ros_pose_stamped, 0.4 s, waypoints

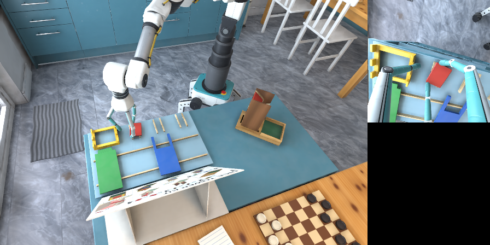R -218 -871 775, 2 -3 -100, 90 44 0, 65, tips 0 -32 199, 38 18 201, -38 19 200. Base. Camera 166 -1349 1572, -17 60 -78, 93 36 7
pose: {position: {x: -0.2184, y: -0.8706, z: 0.7752}, orientation: {x: 0.528, y: 0.849, z: -0.008, w: 0.018}}
gripper: {position: 0.0646}
thumb: {thumb_x: 0.0000, thumb_y: -0.0315, thumb_z: 0.1993}
index: {index_x: 0.0383, index_y: 0.0177, index_z: 0.2008}
middle: {middle_x: -0.0380, middle_y: 0.0187, middle_z: 0.2004}
base: {forward: 0.0000, left: 0.0000, turn_left: 0.000}

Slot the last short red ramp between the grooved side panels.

pose: {position: {x: -0.2192, y: -0.8704, z: 0.7743}, orientation: {x: 0.528, y: 0.849, z: -0.009, w: 0.015}}
gripper: {position: 0.0473}
thumb: {thumb_x: 0.0000, thumb_y: -0.0313, thumb_z: 0.1993}
index: {index_x: 0.0191, index_y: 0.0141, index_z: 0.1989}
middle: {middle_x: -0.0197, middle_y: 0.0137, middle_z: 0.1989}
base: {forward: 0.0000, left: -0.0001, turn_left: 0.000}
